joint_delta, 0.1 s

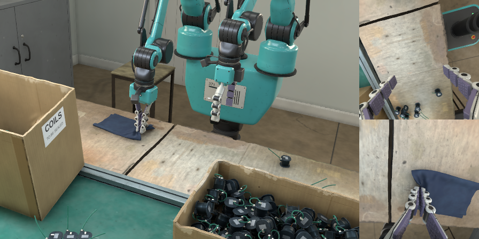R joints -3 45 153 -3 90 7, 529 -165 785, -1 -5 -100, -8 -100 5, 2. L joints -6 28 132 0 90 -85, 539 121 920, 0 0 -100, -100 3 0, 116. Torso joints 137. Camera 1668 433 1480, -83 -33 -45, -40 91 6

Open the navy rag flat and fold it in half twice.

R533471480544496467498
